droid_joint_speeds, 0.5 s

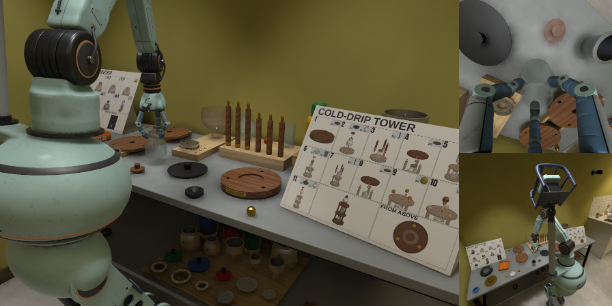R joints -19 32 121 -7 20 -65, 371 134 110, 0 0 -100, 0 100 0, 46, tips 0 -29 145, 29 14 146, -28 15 146. Torso joints 280. Base. Camera -509 -752 473, 79 51 -34, 55 -84 0

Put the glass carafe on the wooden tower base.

[0.27, -0.29, 0.10, 0.13, 0.18, -0.39, 0.78, 0.000, 0.000, 0.000, 0.000, 0.002, -0.001, 0.000, 0.000, 0.000, 0.000, 0.000, 0.000, 0.000]
